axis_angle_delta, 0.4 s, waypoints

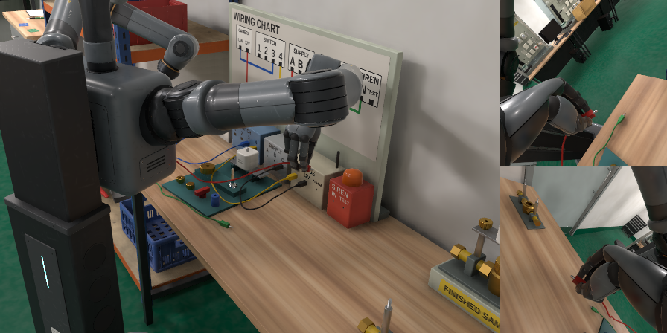R 298 -373 215, 0 0 -100, -100 -5 0, 7, tips 16 35 123, 25 59 124, 6 59 124, -13 42 57. L 330 152 211, -1 0 -100, 68 -73 0, 7, tips 16 -35 124, 24 -57 125, 6 -59 125, -14 -42 57. Base. Camera -673 -862 747, 75 49 -45, 56 -83 2

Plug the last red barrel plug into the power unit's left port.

right position: -0.8 4.7 0.2; rotation: -0.02 -0.03 1.00 2.1; gripper: 0.0; thumb: 0.3 2.3 -0.9; index: -0.1 -1.2 -0.5; middle: 0.0 -1.1 -0.5; ring: 0.0 0.1 -0.1
left position: 7.8 0.9 -1.4; rotation: -0.01 -0.01 -1.00 15.7; gripper: 0.0; thumb: 0.4 -2.7 -1.2; index: -0.1 1.5 -0.6; middle: 0.0 1.3 -0.6; ring: 0.0 0.0 0.0
base: 0.0 0.0 0.0
